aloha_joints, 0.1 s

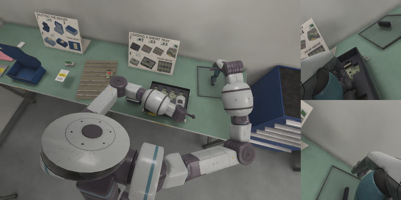R joints 81 63 -36 95 63 -79 21, 788 -484 238, 0 0 -100, 100 0 0, 119, tips 21 -14 152, 30 130 154, 6 130 155. L joints 97 -4 -94 101 27 -106 106, 575 -301 39, 15 0 -99, -98 -11 -14, 0, tips 25 -43 133, 27 -72 136, 9 -55 81. Torso joints 452. Base. Camera 103 -201 1112, 39 11 -91, 25 -97 -1
[1.691, -0.071, -1.649, 1.768, 0.477, -1.842, 1.847, 0.00, 0.025, -0.043, 0.133, 0.027, -0.072, 0.136, 0.009, -0.055, 0.081, 1.420, 1.099, -0.628, 1.664, 1.092, -1.370, 0.363, 1.00, 0.021, -0.014, 0.152, 0.030, 0.130, 0.154, 0.006, 0.130, 0.155, 0.452, 0.000, 0.000, 0.000]

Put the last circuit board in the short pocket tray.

[1.691, -0.071, -1.648, 1.769, 0.476, -1.842, 1.846, 0.03, 0.025, -0.040, 0.133, 0.027, -0.076, 0.136, 0.009, -0.055, 0.084, 1.420, 1.099, -0.627, 1.664, 1.093, -1.370, 0.363, 1.00, 0.021, -0.014, 0.152, 0.030, 0.130, 0.154, 0.006, 0.130, 0.155, 0.452, 0.000, 0.000, 0.000]
